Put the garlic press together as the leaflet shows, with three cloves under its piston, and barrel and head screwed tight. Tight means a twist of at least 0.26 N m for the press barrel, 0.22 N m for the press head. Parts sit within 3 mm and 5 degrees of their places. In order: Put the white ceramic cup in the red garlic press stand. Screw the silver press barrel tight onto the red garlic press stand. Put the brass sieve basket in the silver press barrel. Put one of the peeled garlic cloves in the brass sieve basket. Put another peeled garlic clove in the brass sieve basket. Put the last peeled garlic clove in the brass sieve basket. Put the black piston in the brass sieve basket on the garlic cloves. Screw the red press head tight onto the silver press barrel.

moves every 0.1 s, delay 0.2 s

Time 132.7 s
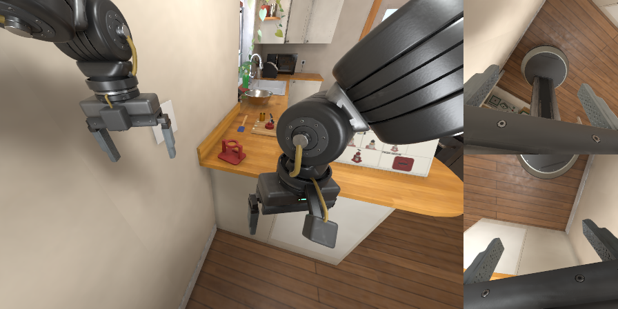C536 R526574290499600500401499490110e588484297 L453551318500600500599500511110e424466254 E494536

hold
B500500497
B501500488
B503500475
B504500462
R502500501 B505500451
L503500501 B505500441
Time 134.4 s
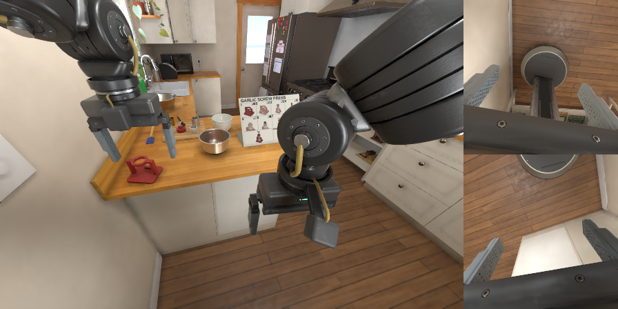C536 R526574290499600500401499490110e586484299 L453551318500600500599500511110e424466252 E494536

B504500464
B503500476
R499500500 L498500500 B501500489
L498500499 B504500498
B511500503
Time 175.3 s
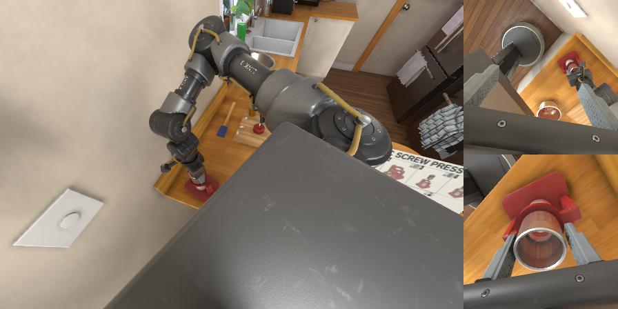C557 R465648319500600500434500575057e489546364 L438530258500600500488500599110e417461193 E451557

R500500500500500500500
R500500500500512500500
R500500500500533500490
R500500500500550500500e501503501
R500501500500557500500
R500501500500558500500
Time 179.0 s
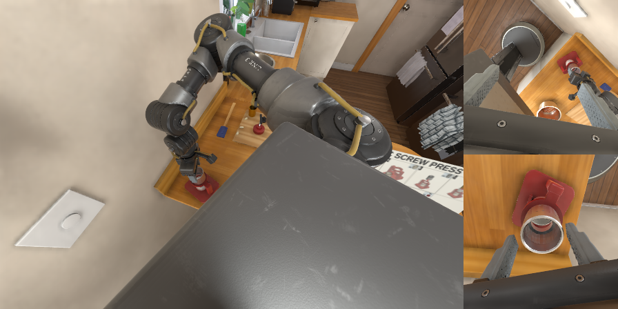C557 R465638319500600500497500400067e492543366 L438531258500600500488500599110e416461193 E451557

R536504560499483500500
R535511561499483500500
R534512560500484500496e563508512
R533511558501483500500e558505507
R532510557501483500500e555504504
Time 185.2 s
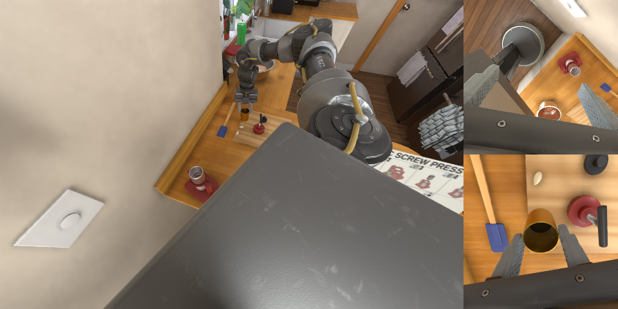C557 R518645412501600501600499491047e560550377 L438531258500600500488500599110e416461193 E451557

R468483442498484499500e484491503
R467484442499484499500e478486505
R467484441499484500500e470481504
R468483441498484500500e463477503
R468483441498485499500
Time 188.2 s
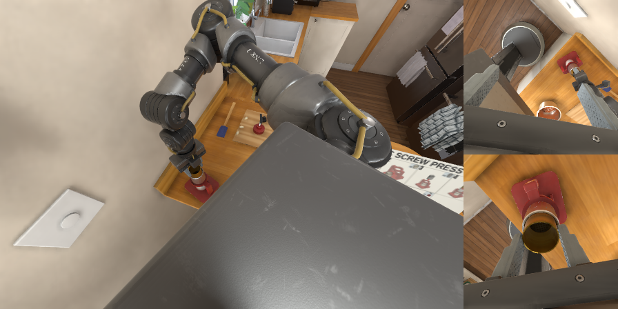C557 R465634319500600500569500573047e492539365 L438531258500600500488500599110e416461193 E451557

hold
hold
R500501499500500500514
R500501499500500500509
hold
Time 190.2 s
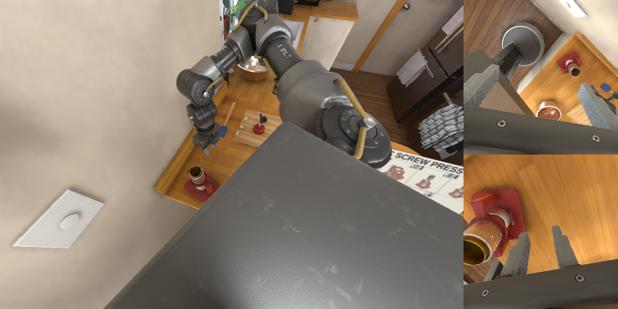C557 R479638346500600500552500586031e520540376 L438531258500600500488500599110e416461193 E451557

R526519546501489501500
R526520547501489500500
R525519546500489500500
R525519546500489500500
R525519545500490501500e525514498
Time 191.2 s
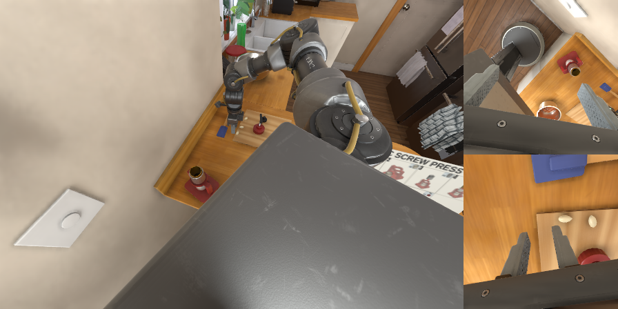C557 R505657393500600500517500599031e552551378 L438531258500600500488500599110e416461193 E451557

R520515538501491500500e498514499
R516511528501493500500e498512499
R510507517501496500500
R504503508
hold
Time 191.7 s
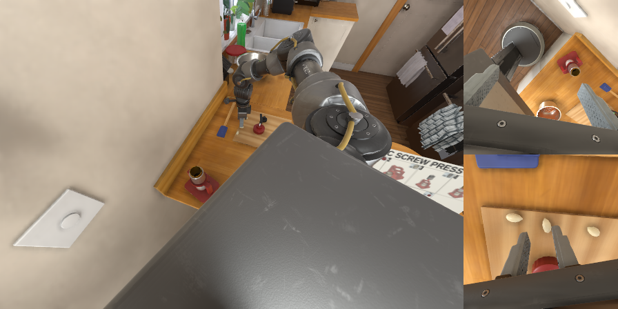C557 R515665411500600500503500600031e551557378 L438531258500600500488500599110e416461193 E451557

hold
hold
R500509500500501500500
R501519500500502501500
R501525499
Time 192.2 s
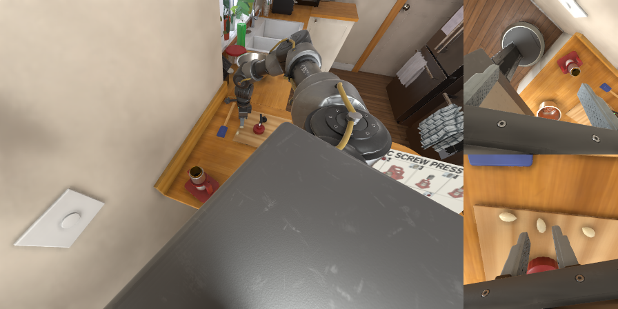C557 R516665412500600500502500600031e551558378 L438531258500600500488500599110e416461193 E451557

R500523500500501500500
R500514500
hold
hold
hold
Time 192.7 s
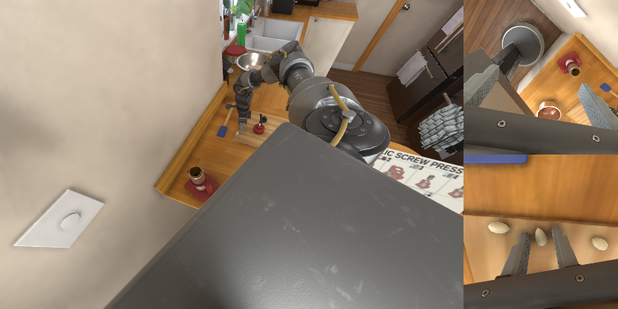C557 R516675412500600500504500600031e547564377 L438531258500600500488500599110e416461193 E451557

hold
R500500500500500500478
hold
hold
hold
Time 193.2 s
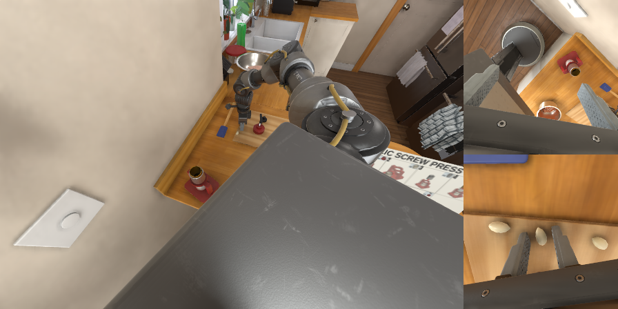C557 R516675412500600500504500600031e547564377 L438531258500600500488500599110e416461193 E451557

hold
hold
R499495499
R499485499
R495476492
R488471479
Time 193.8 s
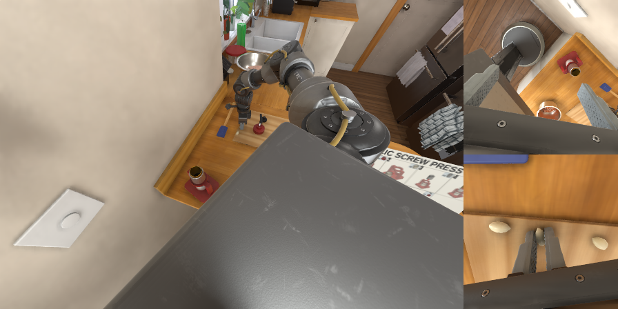C557 R516675412500600500504500600013e547564377 L438531258500600500488500599110e416461193 E451557

R481472466
R477475459
R475478455
R474480455e496487501
R474480455
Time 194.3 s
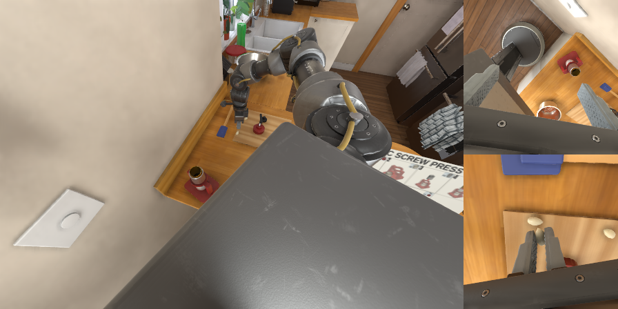C557 R509662400500600501504499600013e553556378 L438531258500600500488500599110e416461193 E451557

R473479455
R475479455
R475479455
R474480455
R474480455
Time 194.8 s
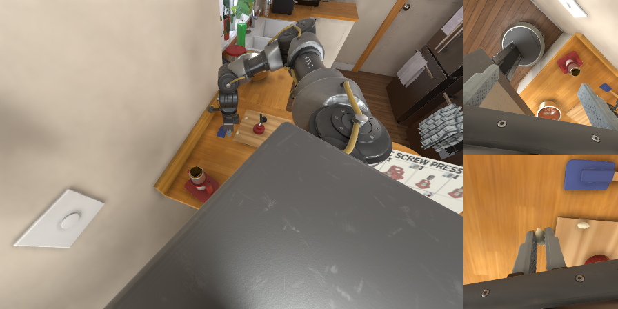C557 R496651378500600500504500600013e549551378 L438531258500600500488500599110e416461193 E451557

R474480455e465489500
R474479455e460486498
R474479455
R474479455
R474480455e450478489
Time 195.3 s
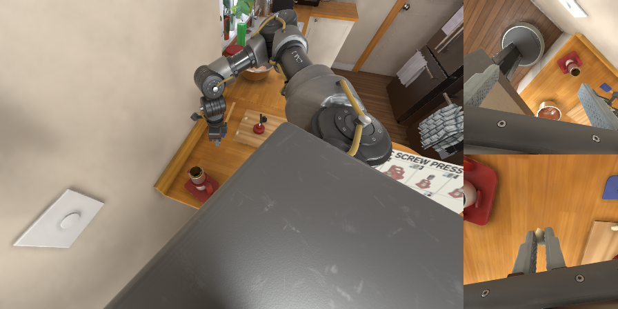C557 R483641355500600500504500600013e533546378 L438531258500600500488500599110e416461193 E451557

R475480455e447472484
R475483455e448478481
R475489455
R480500464
R488511479
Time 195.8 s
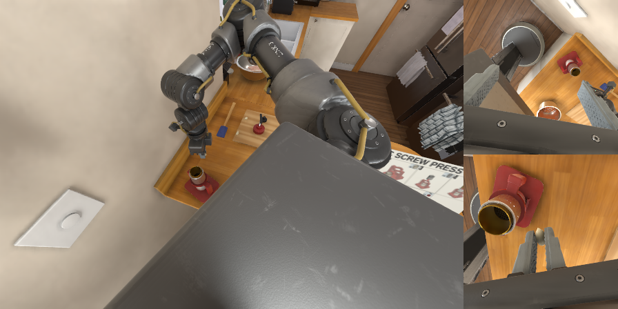C557 R471631332500600500504500600013e508536372 L438531258500600500488500599110e416461193 E451557

R495515492
hold
R501502500
hold
hold
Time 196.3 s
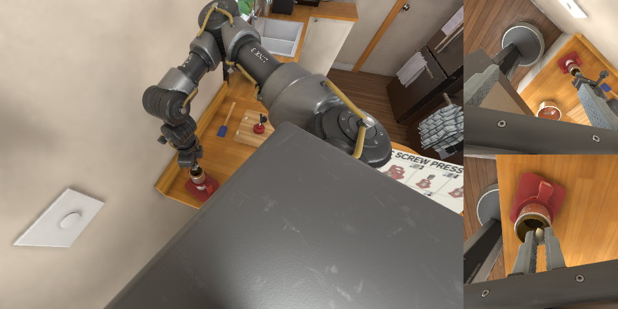C557 R465634322500600500504500600013e496539367 L438530258500600500488500599110e417461193 E451557

hold
hold
R499505501501500500500
R499510501501500500514
R500509500501500500507
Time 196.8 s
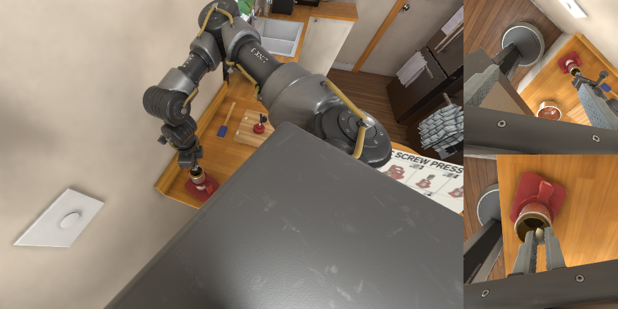C557 R465634322500600500504500600013e496539368 L438530258500600500488500599110e417461193 E451557

R500504500500500500500
hold
hold
hold
hold
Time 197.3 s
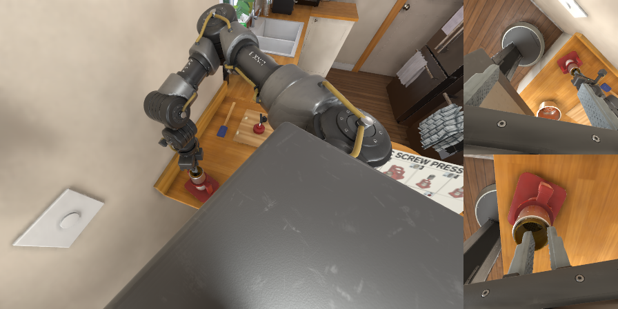C557 R465637322500600500504500600020e495541367 L438530258500600500488500599110e416461193 E451557

hold
R500488501
R502479504500503500500
R509481516500511500500
R518494530500520500512
R526507546500529500500
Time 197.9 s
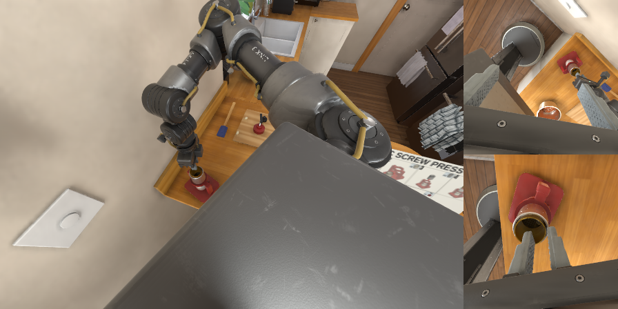C557 R465632323500600501505500600020e496538367 L438530258500600500488500599110e417461193 E451557

R531517556500534500500e559512521
R533522560500537500500e562513518
R533522561500538500500e561512513
R533521560501539500500
R533521560501539500500
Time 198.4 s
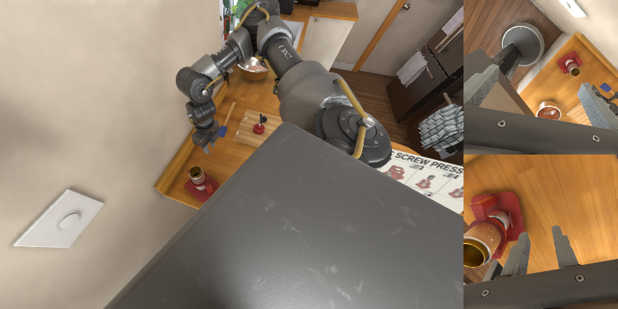C557 R477636345500600500552500585032e521541376 L438531258500600500488500599110e416461193 E451557

R532521559501538500500
R533522561501539500500
R532522561501539500500
R533522561501539500500e522511498
R532522560501538501500e515509498
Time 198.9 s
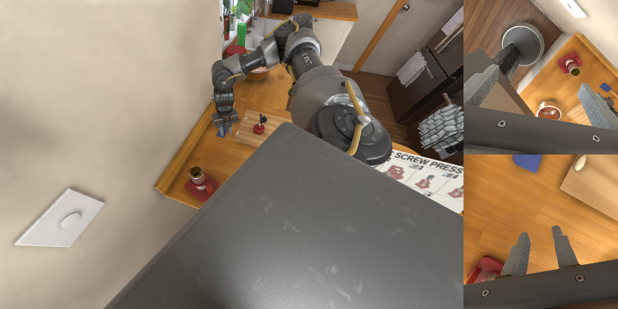C557 R496649379500600500596500526032e546548379 L438531258500600500488500599110e416461193 E451557

R532521561501538501500e506513500
R531521560501538500500
R530521559501538500500
R529521557501537500500
R526519552501533500500
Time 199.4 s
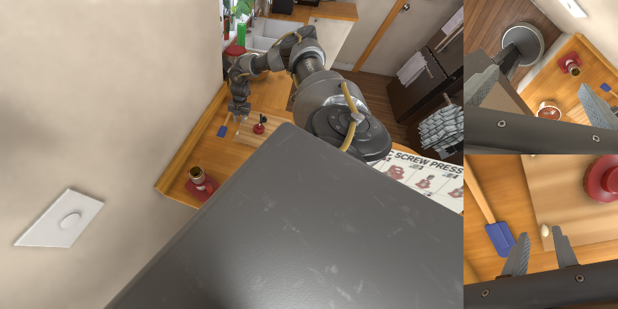C557 R512660410500600500592500460032e552555378 L438531258500600500488500599110e416461193 E451557

R519515540501525500500
R512510527501517500500
R505505514501510500500
R500501505
hold
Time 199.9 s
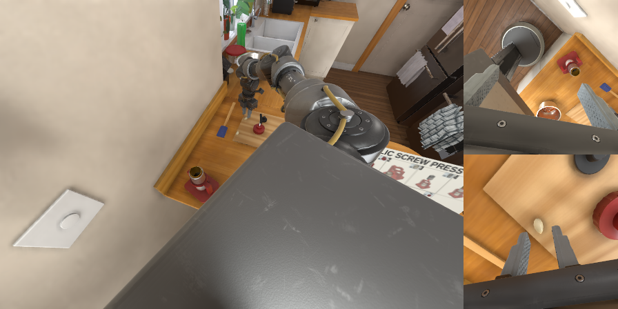C557 R524667430500600500564500424032e540567377 L438531258500600500488500599110e416461193 E451557

R498500500500499500500
R499500500
hold
R499504499
R499511498500498501500
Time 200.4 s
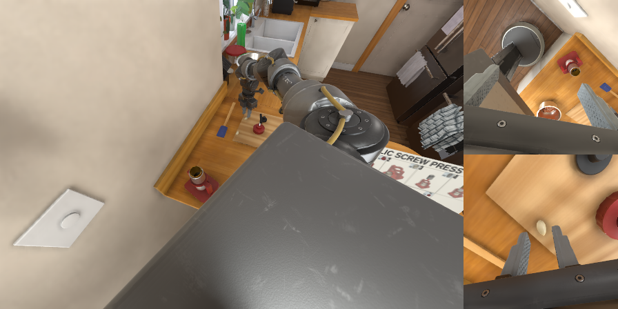C557 R524667431500600500564500423032e537569376 L438531258500600500488500599110e416461193 E451557

R499517498
R500520499
R499516500500499500500
hold
hold
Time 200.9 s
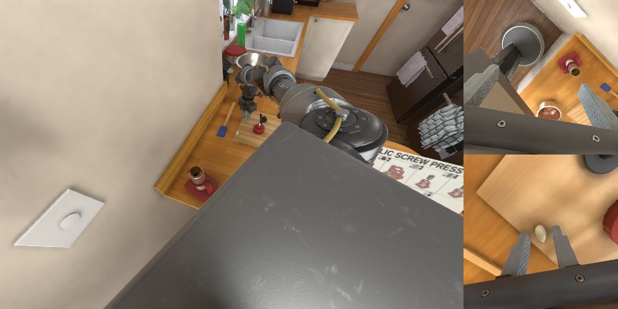C557 R524674431499600500565501424032e534574375 L438531258500600500488500599110e416461193 E451557

hold
hold
R500500500500500500478
hold
R500500500
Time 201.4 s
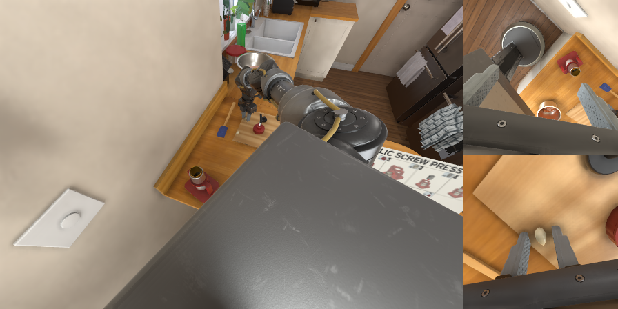C557 R523675431499600500565501424032e532576374 L438531258500600500488500599110e416461193 E451557

hold
hold
hold
hold
hold
R500499500
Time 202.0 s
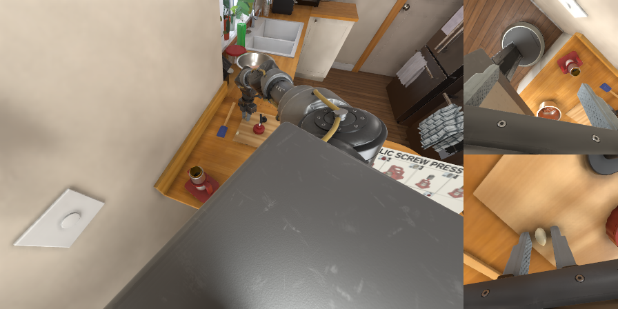C557 R524675431499600500565501424020e532576374 L438531258500600500488500599110e416461193 E451557

R499490499
R498480495500498500500
R492474482499490500500
R484473467499481500500
R476474453500472500500
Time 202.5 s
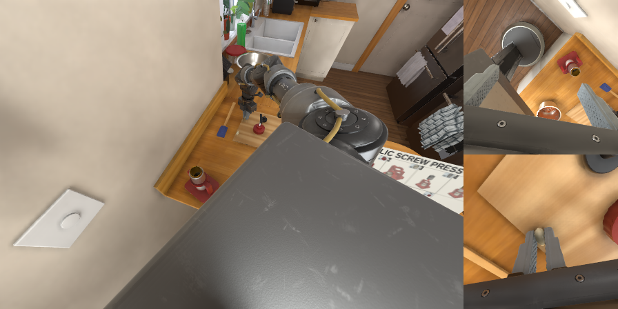C557 R523672430500600500566500425013e537572375 L438531258500600500488500599110e416461193 E451557

R472476445500467500500
R470479440499465500500
R469480440499464500500
R469480440499464500500
R469480440499464500500
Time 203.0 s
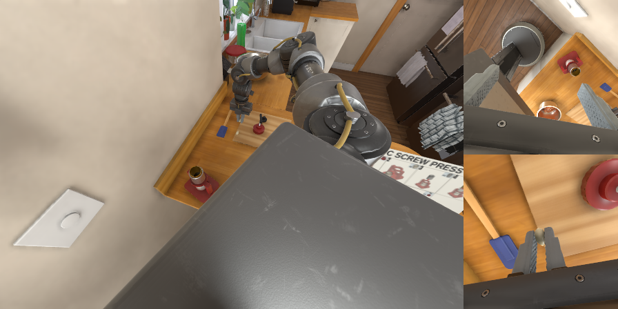C557 R513660411500600501590501457013e553557378 L438531258500600500488500599110e416461193 E451557

R470480439499465500500
R470480439499465500500e477487503
R470480440499465499500e468485503
R469480439499464499500e460486503
R469481440499464499500e455489501
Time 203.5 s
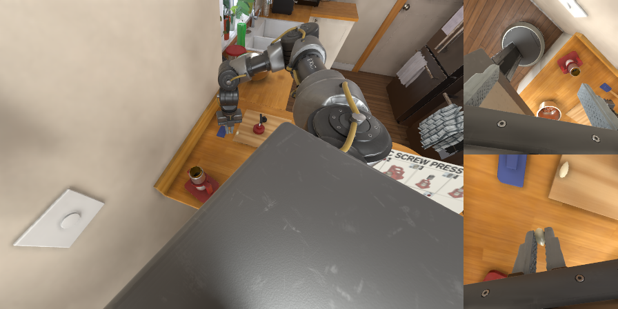C557 R496649378499600501597501523013e550552378 L438531258500600500488500599110e416461193 E451557

R469480440499464499500e448488498
R469479439499464500500e442484494
R470480439499465500500e436482488
R470480440499465500500e433479482
R470480441500465499500e430472476
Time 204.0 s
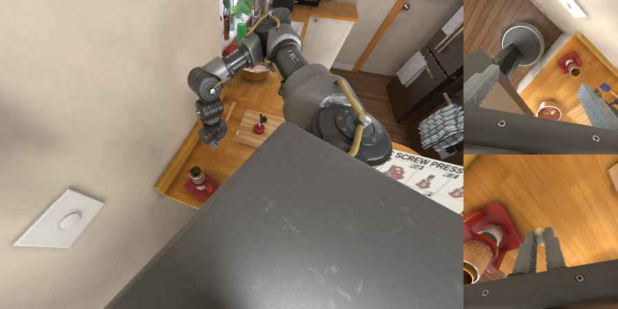C557 R481639348499600501565500576013e527545378 L438531258500600500488500599110e416461193 E451557

R472485446500468499500e436478473
R477492453499473500500e449489474
R484503468499481500500
R492512483499489500500
R497513494
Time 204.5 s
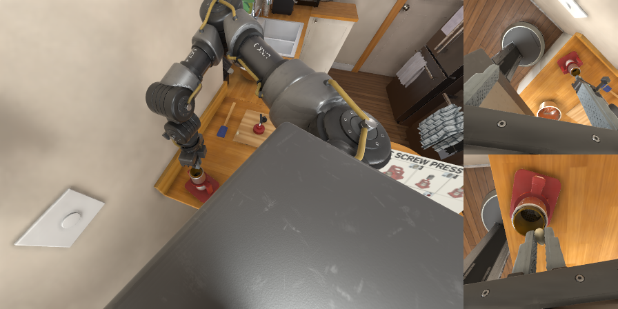C557 R468631322500600501518499598013e495535367 L438531258500600500488500599110e416461193 E451557

hold
R500501500
hold
hold
hold
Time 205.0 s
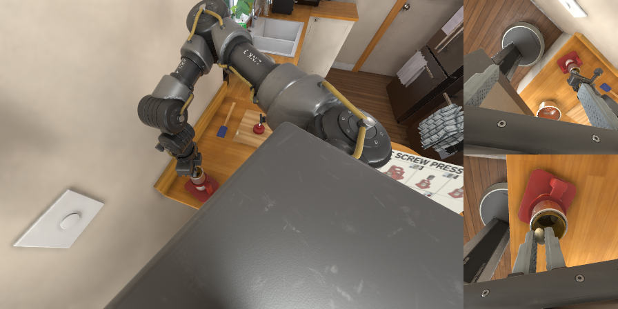C557 R464635315500600499504501600013e489538363 L438531258500600500488500599110e416461193 E451557

R500504500501500500500
R500508501501500500514
R500508501501500500507
hold
hold
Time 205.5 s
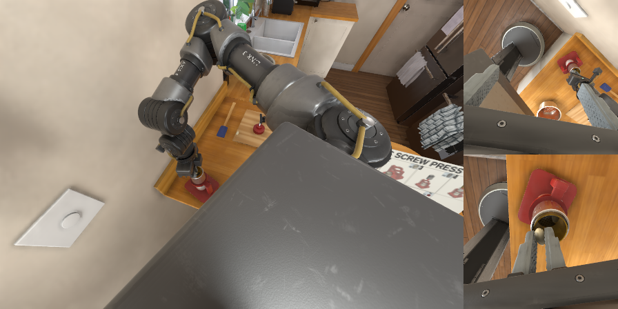C557 R465636315500600500504500600013e489540363 L438531258500600500488500599110e416461193 E451557

hold
hold
hold
R500489500
R501479502
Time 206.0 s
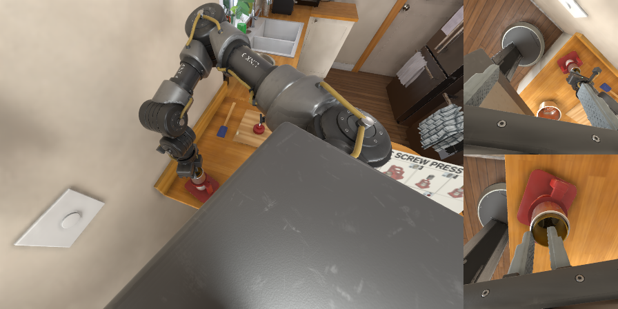C557 R464637316500600501504499600020e488540363 L438531258500600500488500599110e416461193 E451557

R505476509500506500500
R511483519500513500512
R518497532500522500500
R522512542500528500500
R525522548500531500500e551515524
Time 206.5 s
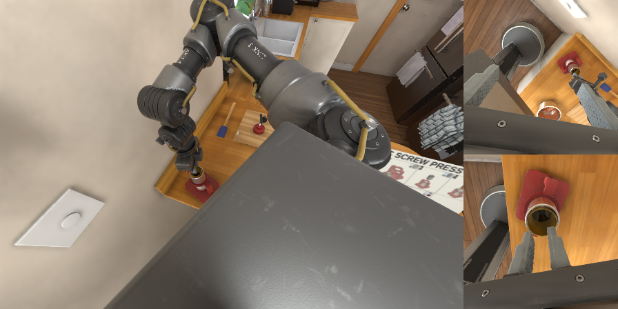C557 R467629319500600501512499599020e494534366 L438531258500600500488500599110e416461194 E451557

R525524548500531500500e551516520
R525524548500532500500e551516516
R525523547500532500500
R524522547501532500500
R525523546501532500500
